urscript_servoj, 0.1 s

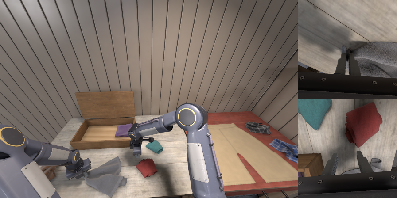R joints -22 52 16 98 -39 50 -28, 417 39 122, 0 0 -100, -100 -3 0, 44. L joints 24 30 -10 120 -33 22 -157, 339 372 52, 1 0 -100, 43 -90 0, 7. Torso joints 563. Base. Camera 61 -5 796, 83 -6 -56, -8 -100 0
servoj([-0.3838, 0.9081, 0.2808, 1.7063, -0.6880, 0.8774, -0.4868]) # right
rq_move(153) # right
servoj([0.4103, 0.5304, -0.1789, 2.0937, -0.5687, 0.3843, -2.7349]) # left
rq_move(239) # left
set_torso([0.563])
set_base([0.000, 0.000, 0.0000])

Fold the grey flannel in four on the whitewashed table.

servoj([-0.3956, 0.9277, 0.2850, 1.6845, -0.6892, 0.8861, -0.4941]) # right
servoj([0.4104, 0.5307, -0.1789, 2.0933, -0.5695, 0.3844, -2.7359]) # left
rq_move(244) # left
set_base([0.000, 0.000, -0.0004])
